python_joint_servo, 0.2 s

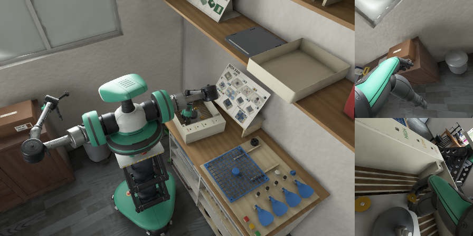R joints 67 100 -102 105 108 -80 -147, 173 -461 810, 0 0 -100, -80 59 0, 18, tips 15 31 123, 23 65 125, 6 63 124, -10 40 63, -21 39 57. L joints 65 113 -49 136 77 -69 58, 366 405 1095, 0 0 -100, -91 -42 0, 96, tips 15 12 123, 21 -106 124, 4 -106 125, -13 -107 122, -28 -104 102. Torso joints 289. Base. Camera -955 154 2271, 61 -28 -74, -42 -91 -1
right.servo_j([1.175, 1.743, -1.788, 1.835, 1.892, -1.404, -2.570])
right.gripper.move(0.018)
right.move_thumb(0.015, 0.031, 0.123)
right.move_index(0.023, 0.065, 0.125)
right.move_middle(0.006, 0.063, 0.124)
right.move_ring(-0.010, 0.040, 0.063)
right.move_little(-0.021, 0.039, 0.057)
left.servo_j([1.134, 1.980, -0.848, 2.376, 1.346, -1.210, 1.005])
left.gripper.move(0.096)
left.move_thumb(0.015, 0.012, 0.123)
left.move_index(0.021, -0.106, 0.124)
left.move_middle(0.004, -0.106, 0.125)
left.move_ring(-0.013, -0.107, 0.122)
left.move_little(-0.028, -0.104, 0.102)
torso.move(0.289)
base.move(0.000, 0.000, 0.000)

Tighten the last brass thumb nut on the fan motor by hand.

right.servo_j([1.224, 1.842, -1.870, 1.800, 2.120, -1.247, -2.368])
right.gripper.move(0.003)
right.move_thumb(0.019, 0.059, 0.112)
right.move_index(0.021, 0.050, 0.121)
right.move_middle(0.005, 0.051, 0.120)
right.move_ring(-0.010, 0.041, 0.060)
right.move_little(-0.020, 0.041, 0.055)
left.servo_j([1.137, 1.984, -0.848, 2.377, 1.350, -1.209, 1.002])
torso.move(0.288)
